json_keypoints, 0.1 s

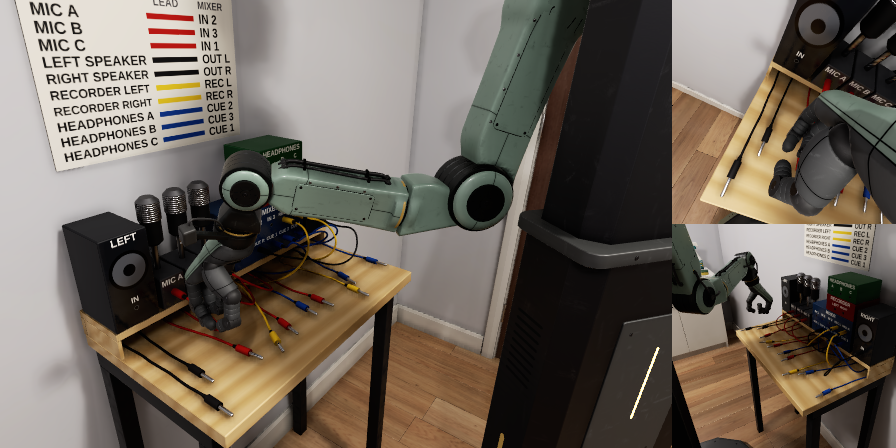R 141 488 101, -34 -9 -94, 79 51 -34, 4, tips 22 39 129, 24 73 131, 8 52 89, -14 49 80. Base. Camera -464 469 539, 88 -25 -39, -27 -96 2
{"arm": {"points": [181.0, 499.4, 213.0, 131.0, 481.9, 104.6, 150.4, 494.3, 96.4], "thumb": [22.1, 39.3, 128.9], "index": [23.8, 73.3, 130.7], "middle": [8.2, 52.3, 89.0], "ring": [-13.5, 48.6, 79.6]}, "base": [0.0, 0.0, 0.000]}

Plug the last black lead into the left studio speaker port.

{"arm": {"points": [161.1, 512.7, 206.6, 123.9, 481.3, 96.2, 139.0, 498.8, 88.9], "thumb": [22.1, 39.5, 128.9], "index": [23.8, 73.1, 130.6], "middle": [8.2, 52.1, 88.7], "ring": [-13.5, 48.3, 79.5]}, "base": [0.2, 0.0, 0.000]}
